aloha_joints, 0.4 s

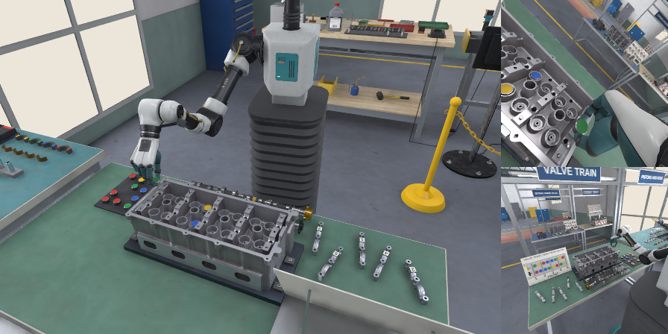R joints 39 18 91 21 -91 -3, 595 -331 202, 0 1 -100, 100 8 0, 13, tips 15 27 124, 16 64 125, 6 45 63, -10 42 56, -22 42 51. Torso joints 365. Base. Camera 1360 218 853, -79 -23 -57, -27 96 -3
[0.678, 0.311, 1.585, 0.364, -1.588, -0.054, 0.13, 0.015, 0.027, 0.124, 0.016, 0.064, 0.125, 0.006, 0.045, 0.063, -0.010, 0.042, 0.056, -0.022, 0.042, 0.051, 0.365, 0.000, 0.000, 0.000]

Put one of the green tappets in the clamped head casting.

[0.806, 0.019, 1.353, -0.006, -1.481, 0.030, 0.00, 0.017, 0.046, 0.118, 0.018, 0.047, 0.119, 0.007, 0.044, 0.063, -0.011, 0.042, 0.056, -0.021, 0.041, 0.052, 0.365, 0.000, 0.000, 0.000]
